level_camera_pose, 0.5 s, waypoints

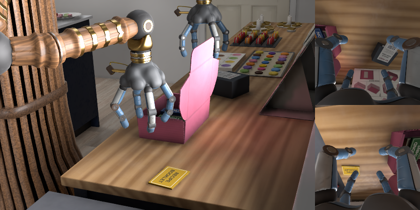R -62 494 1245, 0 100 0, 96 0 29, 98, tips 0 -59 178, 59 0 179, 0 59 178, -58 0 179. L 165 406 1735, 0 100 0, -37 0 93, 152, tips 0 86 179, 87 0 178, 0 -86 179, -86 0 179. Base. Camera 1411, -2 34 94, 100 5 0
R485623561500600500596500529098t500500500i500500500m500500500r500500500 L541601684500600500463500593152t500500500i500500500m500500500r500500500 B500500500

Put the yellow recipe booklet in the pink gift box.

R490633532500600500597500525098 Lm499499500
